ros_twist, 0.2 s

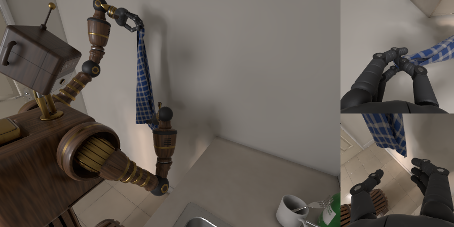R 519 -137 1062, 44 66 -62, 79 -60 -8, 64, tips 0 -42 145, 23 39 146, 0 40 147, -23 40 147. L 611 22 1592, 49 -75 -45, -13 45 -88, 0, tips 0 1 142, 23 13 140, 0 -12 149, -23 11 141. Camera -137 -731 1569, 72 53 -45, 59 -81 -2

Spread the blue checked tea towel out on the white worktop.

right_twist: {linear: {x: 0.000, y: 0.000, z: 0.000}, angular: {x: 0.00, y: 0.00, z: 0.00}}
right_gripper: {position: 0.064}
right_thumb: {thumb_x: 0.000, thumb_y: 0.000, thumb_z: 0.000}
right_index: {index_x: 0.000, index_y: 0.000, index_z: 0.000}
right_middle: {middle_x: 0.000, middle_y: 0.000, middle_z: 0.000}
right_ring: {ring_x: 0.000, ring_y: 0.000, ring_z: 0.000}
left_twist: {linear: {x: 0.000, y: 0.000, z: 0.000}, angular: {x: 0.00, y: 0.00, z: 0.00}}
left_gripper: {position: 0.000}
left_thumb: {thumb_x: 0.000, thumb_y: 0.000, thumb_z: 0.000}
left_index: {index_x: 0.000, index_y: 0.000, index_z: 0.000}
left_middle: {middle_x: 0.000, middle_y: 0.000, middle_z: 0.000}
left_ring: {ring_x: 0.000, ring_y: 0.000, ring_z: 0.000}
